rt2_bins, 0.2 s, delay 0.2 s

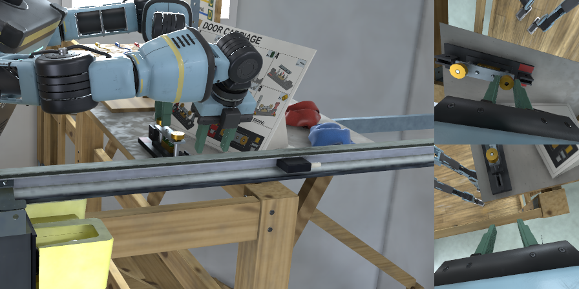R 594 -198 107, -18 33 -93, 88 48 0, 45. L 461 43 80, 0 0 -100, -51 86 0, 29. Base. Camera 674 -1553 555, -5 95 -31, 99 8 8

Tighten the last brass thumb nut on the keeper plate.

0 128 128 128 128 128 128 150 128 128 128 128 128 53 194 128 128 128
